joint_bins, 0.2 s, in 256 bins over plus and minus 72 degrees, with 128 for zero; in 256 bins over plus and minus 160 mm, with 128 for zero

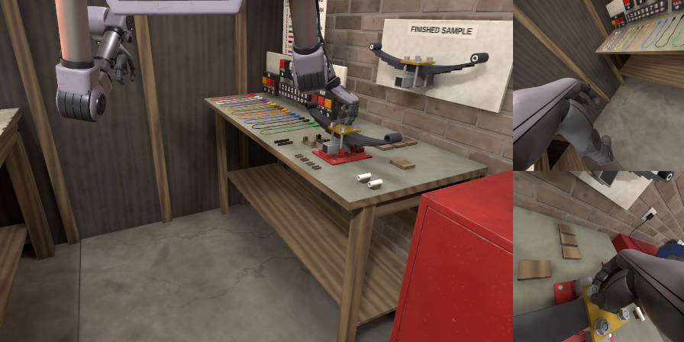R joints 23 12 60 -25 -93 103, 483 -485 985, 0 0 -100, -32 -95 0, 5, tips 14 35 124, 22 62 126, 5 48 124, -12 43 56, -28 40 51. L joints 1 10 129 8 -92 6, 441 300 1143, 0 0 -100, -100 1 0, 38, tips 15 -10 115, 24 -82 117, 5 -43 74, -11 -40 66, -27 -38 59. Torso joints 758. Base. Camera -770 -140 1353, 91 -1 -41, -1 -100 -1

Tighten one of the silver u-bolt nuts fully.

128 128 128 128 128 128 17 128 126 128 128 129 128 128 130 128 128 128 128 128 128 128 128 128 128 128 128 128 100 128 128 128 128 128 128 128 128 128 128 128 128 128 128 128 128 128 128 128
